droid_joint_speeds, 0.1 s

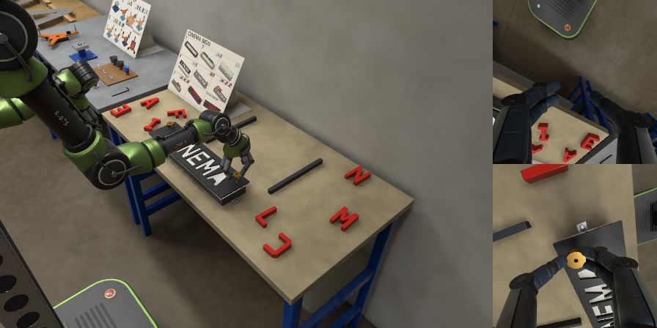R joints -2 12 78 -13 -51 -158, 606 -218 94, 0 0 -100, -97 25 0, 19, tips 0 -19 144, 12 17 145, -12 18 146. L joints 5 -19 117 -40 -110 -78, 309 309 140, 1 1 -100, -46 89 0, 43, tips 0 30 145, 12 -30 146, -12 -30 147. Torso joints 826. Base. Camera -8 -993 961, 49 59 -64, 76 -65 0

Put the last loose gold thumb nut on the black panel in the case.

[0.01, 0.02, -0.11, -0.01, 0.09, 0.02, 0.97, 0.000, 0.000, 0.000, 0.000, 0.000, 0.000, 0.000, 0.000, 0.000, 0.00, 0.00, 0.00, 0.00, 0.00, 0.00, 0.65, 0.000, 0.000, 0.000, 0.000, 0.000, 0.000, 0.000, 0.000, 0.000, 0.000, 0.000, 0.000, 0.00]
